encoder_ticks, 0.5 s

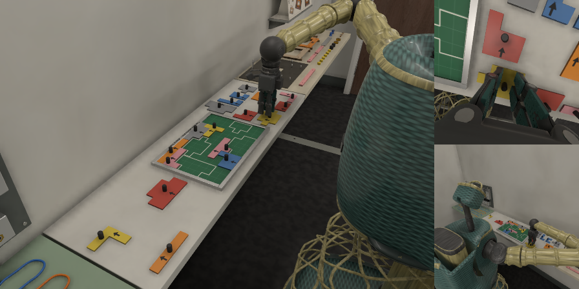R joints 124 71 55 139 95 80 -108, 484 -290 39, 0 0 -100, -12 -99 0, 25. Torso joints 505. Camera 242 836 657, 30 -76 -57, -93 -37 1
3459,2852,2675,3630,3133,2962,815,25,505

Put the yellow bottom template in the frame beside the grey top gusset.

3451,2851,2668,3630,3120,2954,817,24,505
